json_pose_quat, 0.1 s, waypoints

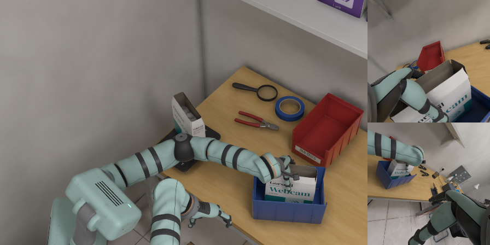R 465 41 331, 0 0 -100, 100 0 0, 81, tips 13 -10 103, 18 89 104, 3 89 105. L 744 285 162, 32 -10 -94, -29 -96 0, 81, tips 13 8 104, 18 -86 105, 4 -86 105. Camera 445 -734 1674, -2 65 -76, 100 -6 -7
{"right": {"position": [0.465, 0.041, 0.331], "rotation": [0.000, -0.707, -0.708, 0.002], "gripper": 0.081, "thumb": [0.013, -0.010, 0.103], "index": [0.018, 0.089, 0.104], "middle": [0.003, 0.089, 0.105]}, "left": {"position": [0.744, 0.285, 0.162], "rotation": [0.026, 0.975, -0.144, 0.170], "gripper": 0.081, "thumb": [0.013, 0.008, 0.104], "index": [0.018, -0.086, 0.105], "middle": [0.004, -0.086, 0.105]}}

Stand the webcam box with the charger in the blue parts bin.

{"right": {"position": [0.466, 0.041, 0.331], "rotation": [0.000, -0.707, -0.708, 0.001]}, "left": {"position": [0.743, 0.285, 0.162], "index": [0.018, -0.085, 0.105], "middle": [0.004, -0.085, 0.105]}}
